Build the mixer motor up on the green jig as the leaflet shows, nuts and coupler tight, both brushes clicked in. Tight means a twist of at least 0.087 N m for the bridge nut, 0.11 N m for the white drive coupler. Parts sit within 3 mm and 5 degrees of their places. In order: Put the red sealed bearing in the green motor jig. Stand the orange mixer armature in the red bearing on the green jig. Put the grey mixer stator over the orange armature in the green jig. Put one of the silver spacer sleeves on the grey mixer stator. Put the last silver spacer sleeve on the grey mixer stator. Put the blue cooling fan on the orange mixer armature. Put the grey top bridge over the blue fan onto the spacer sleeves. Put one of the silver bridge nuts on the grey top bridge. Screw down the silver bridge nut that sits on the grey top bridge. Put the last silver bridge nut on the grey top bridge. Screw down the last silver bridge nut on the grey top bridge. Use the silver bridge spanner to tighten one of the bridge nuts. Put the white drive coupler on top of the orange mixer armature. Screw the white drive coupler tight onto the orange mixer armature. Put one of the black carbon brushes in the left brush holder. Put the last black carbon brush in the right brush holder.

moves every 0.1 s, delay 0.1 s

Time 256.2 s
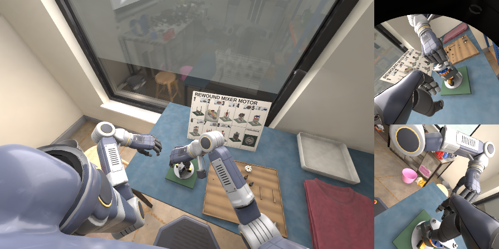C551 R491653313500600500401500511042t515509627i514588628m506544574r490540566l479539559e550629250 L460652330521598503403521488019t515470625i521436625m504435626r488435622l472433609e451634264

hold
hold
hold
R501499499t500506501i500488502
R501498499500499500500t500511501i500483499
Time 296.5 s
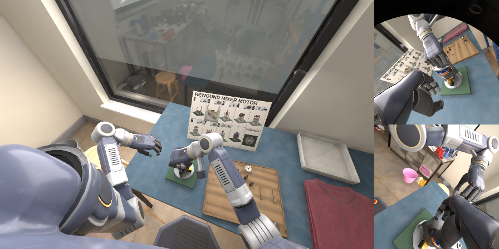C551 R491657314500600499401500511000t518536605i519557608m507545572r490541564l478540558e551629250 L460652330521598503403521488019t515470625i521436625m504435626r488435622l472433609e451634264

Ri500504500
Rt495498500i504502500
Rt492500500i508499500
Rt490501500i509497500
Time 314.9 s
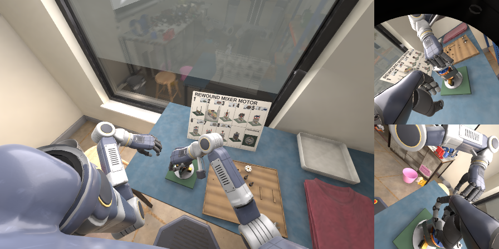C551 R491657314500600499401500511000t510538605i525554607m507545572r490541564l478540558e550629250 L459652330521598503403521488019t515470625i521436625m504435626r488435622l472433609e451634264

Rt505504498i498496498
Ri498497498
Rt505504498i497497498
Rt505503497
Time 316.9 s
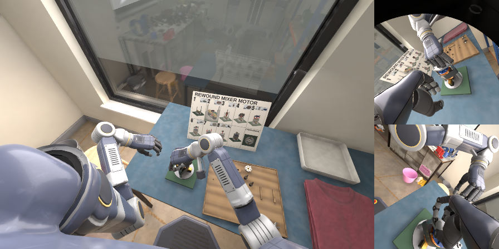C551 R491657314500600499401500511000t510538606i525554607m507545572r490541564l478540558e550629250 L459652330521598503403521488019t515470625i521436625m504435626r488435622l472433609e451634264

Rt504504498i497497498
Rt504504497
Rt505504497i497497498
R501500501t505504497i497497498
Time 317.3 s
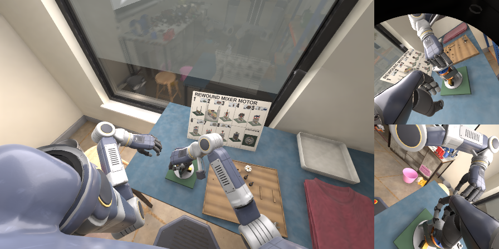C551 R491658314500600499401500511000t513537606i523555608m507545572r490541564l478540558e550629250 L460652330521598503403521488019t515470625i521436625m504435626r488435622l472433609e451634265

Rt505504497i497497498
hold
Rt504505497
Rt502499499i499503500
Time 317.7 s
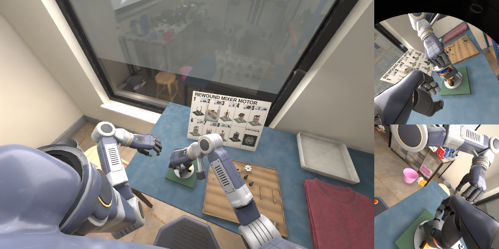C550 R491658314500600499401500511000t517536606i520555608m507545572r490541564l478540558e551629250 L460652330521598503403521488019t515470625i521436625m504435626r488435622l472433609e451634265

Rt502498499i499506500
Rt500497499
Rt496498500i502504500
Rt493499500i506500500
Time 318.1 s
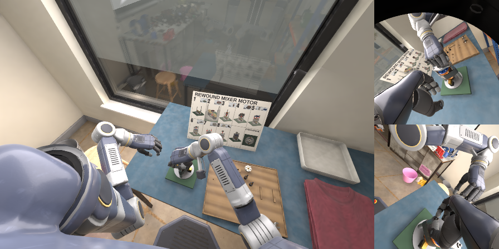C551 R491658314500600499401500511003t519534605i519561608m507545572r490541564l478540558e550629250 L460652330520598503403521488019t515470625i521436625m504435626r488435622l472433609e451634264

Rt490501500i508497500
Rt491502500i507496500
Rt496503500i503495500
Rt501505500i498494499
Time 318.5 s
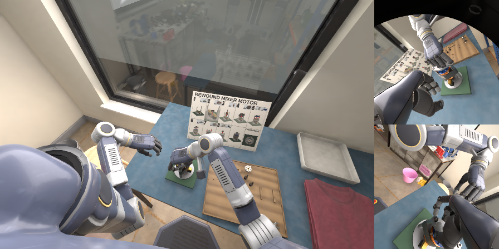C551 R491658314500600499401500511001t508535605i527558608m507545572r490541564l478540558e550629250 L459652330521598503403521488019t515470625i521436625m504435626r488435622l472433609e451634264

Rt505507499i496493498
Rt506505499i496495498
hold
hold
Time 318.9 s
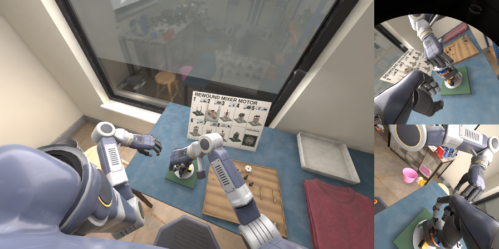C551 R491658314500600499401500511000t511538606i525554608m507545572r490541564l478540558e550629250 L459652330521598503403521488019t515470625i521436625m504435626r488435622l472433609e451634264

Rt504503498i497497498
Ri496497498
Rt505503497
Ri497497498
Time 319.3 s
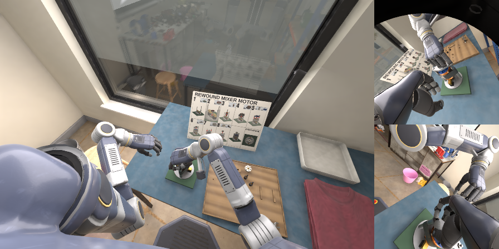C550 R491658314500600499401500511000t514537606i522555608m507545572r490541564l478540558e550629250 L460652330521598503403521488019t515470625i521436625m504435626r488435622l472433609e451634265

Rt505504497i498497498
hold
Rt502499500i499501500
Rt501498499i498504500
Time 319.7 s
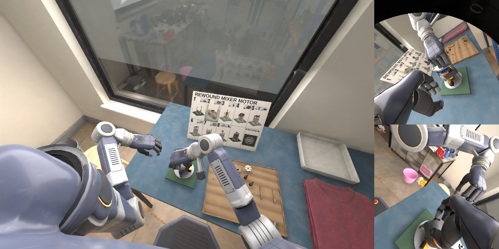C550 R491658314500600499401500511000t518537605i519555608m507545572r490541564l478540558e551629250 L460652330521598503403521488019t515470625i521436625m504435626r488435622l472433609e451634265

Rt500496500i499506500
Rt498497500i500505500
Rt494499500i505502500
Rt491501500i508499500
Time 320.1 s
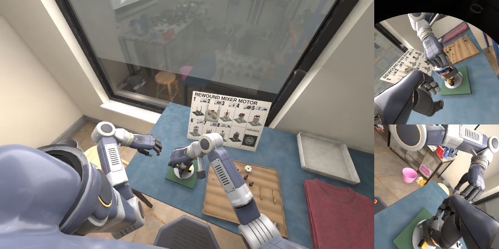C551 R491658314500600499401500511004t518534605i519561608m507545572r490541564l478540558e550629250 L460652330520598503403521488019t515470625i521436625m504435626r488435622l472433609e451634264

Rt490502500i508496500
Rt494502500i505496500
Rt499504500i500494500
Rt504506499i497493498
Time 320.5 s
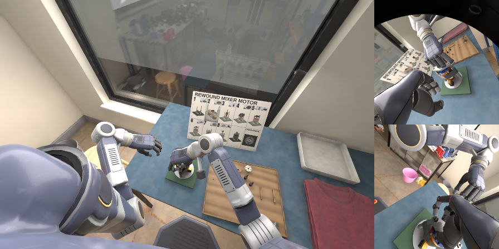C551 R491658314500600499401500511000t508535605i528557608m507545572r490541564l478540558e550629250 L459652330521598503403521488019t515470625i521436625m504435626r488435622l472433609e451634264

Rt505507499i495493498
Rt505504499i497496498
hold
Rt504503498i497497498
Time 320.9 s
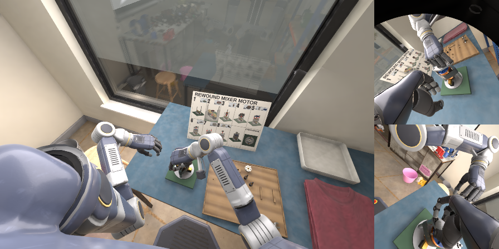C551 R491658314500600499401500511000t511538606i525554608m507545572r490541564l478540558e550629250 L459652330521598503403521488019t515470625i521436625m504435626r488435622l472433609e451634264

Rt504503498
Rt505503497i496497497
Rt505504497
Rt505504497i497497498
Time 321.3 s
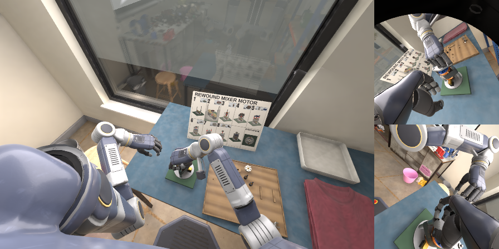C550 R491658314500600499401500511000t515537606i522555608m507545572r490541564l478540558e550629250 L460652330521598503403521488019t515470625i521436625m504435626r488435622l472433609e451634265

hold
hold
Rt502499499i499503500
Rt502497499i499506500
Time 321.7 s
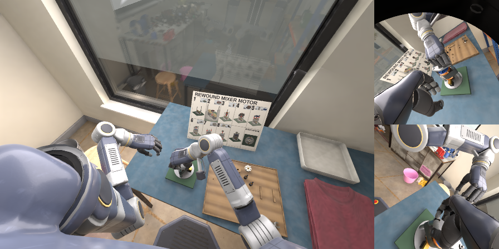C550 R491658313500600499401500511000t518536605i519555608m507545572r490541564l478540558e551629250 L460652330521598503403521488019t515470625i521436625m504435626r488435622l472433609e451634265

Rt500496500
Rt496497500i503504500
Rt492500500i507500500
Rt489502500i509497500
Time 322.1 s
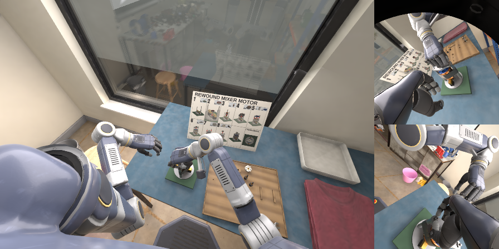C551 R491658314500600499401500511005t517533605i520561608m507545572r490541564l478540558e550629250 L460652330520598503403521488019t515470625i521436625m504435626r488435622l472433609e451634264

Ri507496500
Rt497504500i502495500
Rt502506500i497494499
Rt505507499i495493498
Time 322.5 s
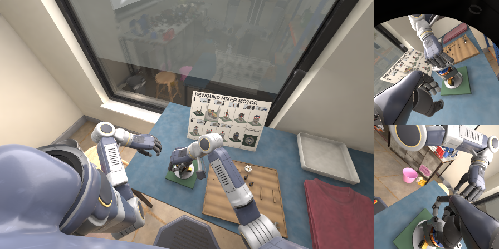C551 R491658314500600499401500511000t508536605i528556608m507545572r490541564l478540558e550629250 L459652330521598503403521488019t515470625i521436625m504435626r488435622l472433609e451634264

Rt505505499
hold
Rt504503498i497496498
Rt505503498
